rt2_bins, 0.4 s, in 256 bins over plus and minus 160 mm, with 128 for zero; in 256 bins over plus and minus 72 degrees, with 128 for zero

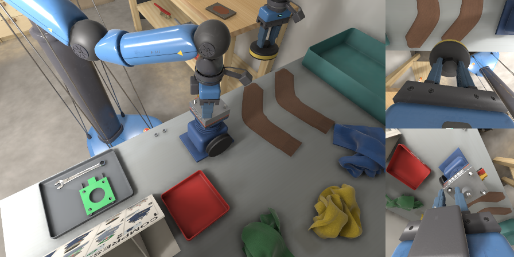R 652 -82 1096, 0 0 -100, -54 84 0, 26. L 687 298 1108, 0 0 -100, -60 -80 0, 36. Base. Camera 827 -452 1589, -29 49 -82, 86 51 0

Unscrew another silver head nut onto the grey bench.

0 127 128 119 128 128 128 184 128 128 128 128 128 128 255 128 128 128
